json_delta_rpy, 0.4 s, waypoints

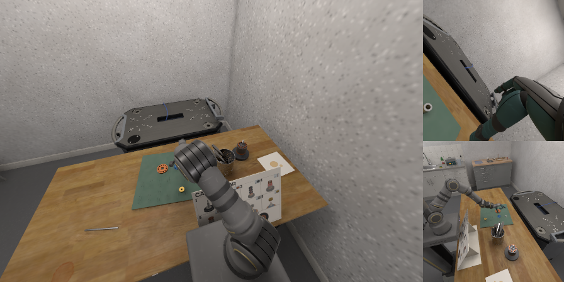R 623 114 181, 51 -21 -84, 86 0 52, 59, tips 13 -10 103, 13 86 105, 6 36 62. Base. Camera 17 135 816, 67 -21 -71, -30 -95 0

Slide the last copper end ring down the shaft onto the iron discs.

{"arm": {"position": {"x": -9.6, "y": 83.3, "z": -73.5}, "rotation": {"roll": 24.8, "pitch": 11.0, "yaw": -10.6}, "thumb": {"thumb_x": 0.4, "thumb_y": 0.0, "thumb_z": 0.6}, "index": {"index_x": -0.2, "index_y": 2.5, "index_z": -0.9}, "middle": {"middle_x": 0.0, "middle_y": 0.0, "middle_z": 0.1}}}
